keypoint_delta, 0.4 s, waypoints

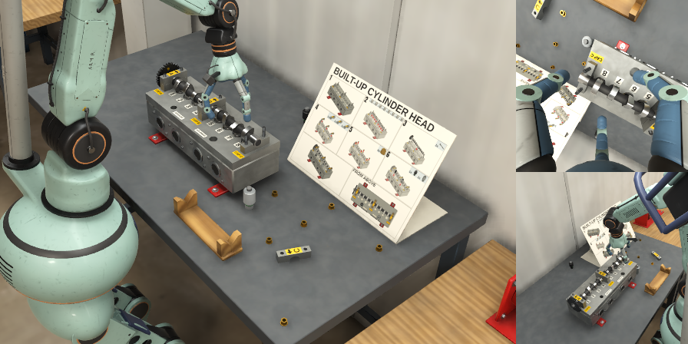R -50 944 1431, 15 97 -21, -52 25 81, 103, tips 0 -60 147, 51 29 147, -51 30 147. Base. Camera 1988, 1 62 78, 100 -1 0

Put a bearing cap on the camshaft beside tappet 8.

R575535358475497478507501507t500498499i503502499m498502499 B500500500
